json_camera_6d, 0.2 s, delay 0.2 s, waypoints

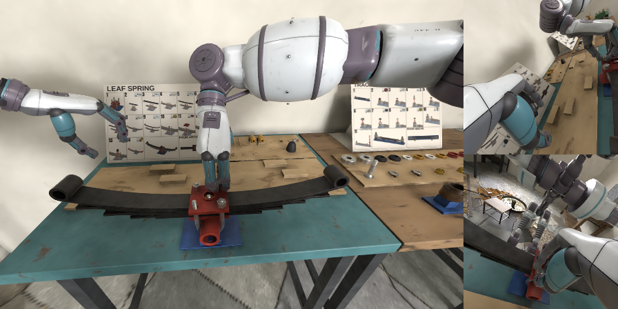R -27 61 421, 2 85 53, -8 53 -85, 6, tips 21 43 153, 34 71 154, 9 69 153. L -335 -30 479, 19 73 66, -69 57 -45, 57, tips 21 -19 153, 30 -97 155, 6 -96 155. Base. Head -4 31. Camera 391, 0 -86 -52
{"right": {"position": [-0.027, 0.061, 0.421], "rotation": [0.997, 0.027, -0.074, -0.078, 0.527, -0.846], "gripper": 0.006, "thumb": [0.021, 0.043, 0.153], "index": [0.034, 0.071, 0.154], "middle": [0.009, 0.069, 0.153]}, "left": {"position": [-0.335, -0.030, 0.479], "rotation": [0.703, 0.367, -0.609, -0.686, 0.575, -0.446], "gripper": 0.057, "thumb": [0.021, -0.019, 0.153], "index": [0.030, -0.097, 0.155], "middle": [0.006, -0.096, 0.155]}, "base": [0.000, 0.000, 0.000], "head": [-0.070, 0.542]}

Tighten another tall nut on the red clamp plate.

{"right": {"position": [-0.026, 0.062, 0.419], "rotation": [0.614, 0.406, -0.677, -0.789, 0.324, -0.522], "gripper": 0.000, "thumb": [0.023, 0.060, 0.148], "index": [0.032, 0.063, 0.151], "middle": [0.008, 0.065, 0.152]}, "left": {"position": [-0.334, -0.030, 0.478], "rotation": [0.703, 0.367, -0.609, -0.687, 0.574, -0.446], "gripper": 0.057, "thumb": [0.021, -0.019, 0.153], "index": [0.030, -0.098, 0.154], "middle": [0.006, -0.096, 0.155]}, "base": [0.000, 0.000, 0.000], "head": [-0.069, 0.542]}
